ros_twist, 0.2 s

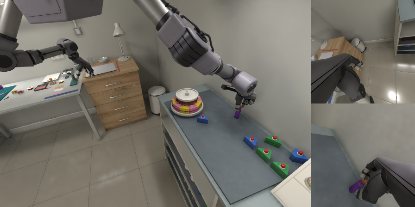R 312 -656 85, 0 1 -100, 96 -26 0, 32, tips 15 23 124, 23 70 125, 5 70 125, -11 40 66, -27 38 59. L 167 305 213, -33 4 -94, -94 5 34, 96, tips 15 12 123, 26 -105 124, 5 -106 125, -16 -106 122, -40 -102 103. Base. Camera -419 -599 604, 69 43 -58, 46 -88 -11

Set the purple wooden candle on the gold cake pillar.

right_twist: {linear: {x: 0.000, y: 0.002, z: -0.042}, angular: {x: 0.00, y: 0.00, z: 0.00}}
right_gripper: {position: 0.032}
right_thumb: {thumb_x: 0.000, thumb_y: 0.000, thumb_z: 0.000}
right_index: {index_x: 0.000, index_y: 0.000, index_z: 0.000}
right_middle: {middle_x: 0.000, middle_y: 0.000, middle_z: 0.000}
right_ring: {ring_x: 0.000, ring_y: 0.000, ring_z: 0.000}
right_little: {little_x: 0.000, little_y: 0.000, little_z: 0.000}
left_twist: {linear: {x: 0.000, y: 0.000, z: 0.000}, angular: {x: 0.00, y: 0.00, z: 0.00}}
left_gripper: {position: 0.096}
left_thumb: {thumb_x: 0.000, thumb_y: 0.000, thumb_z: 0.000}
left_index: {index_x: 0.000, index_y: 0.000, index_z: 0.000}
left_middle: {middle_x: 0.000, middle_y: 0.000, middle_z: 0.000}
left_ring: {ring_x: 0.000, ring_y: 0.000, ring_z: 0.000}
left_little: {little_x: 0.000, little_y: 0.000, little_z: 0.000}
cmd_vel: {linear: {x: 0.000, y: 0.000}, angular: {z: 0.00}}
